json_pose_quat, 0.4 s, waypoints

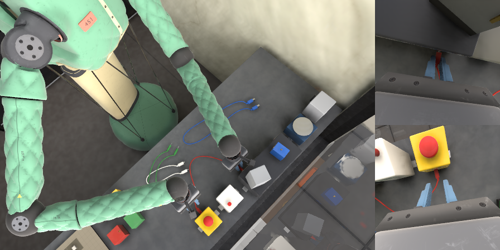R 724 -441 107, 31 -11 -94, -34 -94 0, 29. L 831 -198 50, 31 -11 -94, -34 -94 0, 12. Base. Camera 825 -440 1336, -22 24 -95, 89 44 -9
{"right": {"position": [0.724, -0.441, 0.107], "rotation": [0.028, 0.971, -0.171, 0.165], "gripper": 0.029}, "left": {"position": [0.831, -0.198, 0.050], "rotation": [0.027, 0.971, -0.169, 0.165], "gripper": 0.012}, "base": [0.000, 0.000, 0.000]}

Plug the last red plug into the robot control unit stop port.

{"left": {"position": [0.836, -0.200, 0.050], "rotation": [0.028, 0.971, -0.170, 0.168], "gripper": 0.000}}
